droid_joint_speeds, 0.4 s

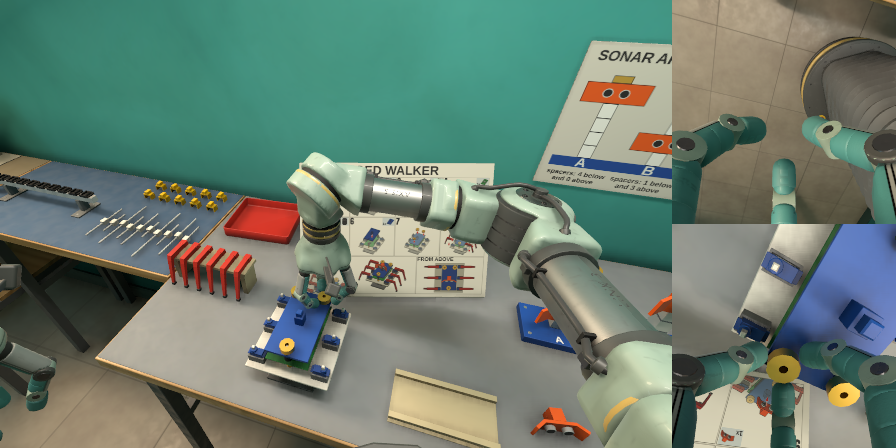R joints 81 24 -81 96 -138 118 152, 508 -90 117, 0 0 -100, 53 85 0, 27, tips 0 -22 146, 18 11 146, -19 10 147. L joints 132 62 -124 134 -103 97 -40, 343 290 225, 0 0 -100, 25 -97 0, 30, tips 0 24 147, 20 -12 146, -20 -11 146. Torso joints 356. Base. Head -13 38. Camera 110 -18 604, 76 -18 -62, -23 -97 0

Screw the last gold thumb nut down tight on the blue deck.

[0.21, 0.01, -0.30, 0.00, 0.34, -0.33, -1.72, 0.80, 0.000, 0.000, 0.000, 0.000, 0.000, 0.000, 0.000, 0.000, 0.000, 0.00, 0.00, 0.00, 0.00, 0.00, 0.00, 0.00, 0.78, 0.000, 0.000, 0.000, 0.000, 0.000, 0.000, 0.000, 0.000, 0.000, 0.000, 0.000, 0.000, 0.000, 0.00, 0.00]
